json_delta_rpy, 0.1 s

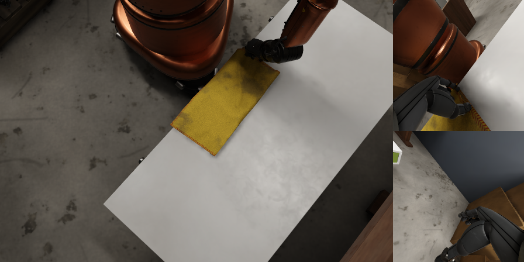R 427 -169 709, -1 0 -100, 100 0 -1, 81, tips 13 -10 103, 18 89 104, 3 90 105, -11 90 102. L 43 412 465, 0 7 -100, 6 100 7, 19, tips 16 -26 105, 14 -77 106, 6 -36 62, -9 -34 56. Camera 595 685 1678, -18 -20 -96, -66 75 -3

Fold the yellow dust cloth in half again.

{"left": {"position": {"x": -0.9, "y": 0.1, "z": -1.0}, "rotation": {"roll": -1.6, "pitch": 0.3, "yaw": 0.0}}}
